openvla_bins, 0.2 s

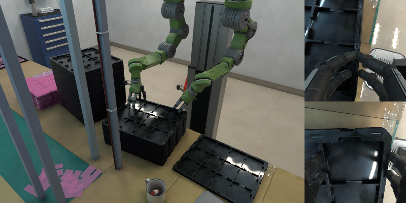R -97 8 1432, 0 85 53, 48 -46 74, 115, tips 18 -66 148, 18 65 147, -18 65 147, -18 -66 147. L 155 40 1361, -46 62 64, 42 -48 77, 0, tips 18 7 147, 18 -6 147, -18 -13 146, -18 13 146. Camera 909, -1 -85 -53

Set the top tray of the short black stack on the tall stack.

128 127 128 128 128 128 202 128 128 128 128 128 128 128 128 128 128 128 128 128 127 128 128 128 128 0 128 130 130 128 124 131 128 125 130 128 132 130
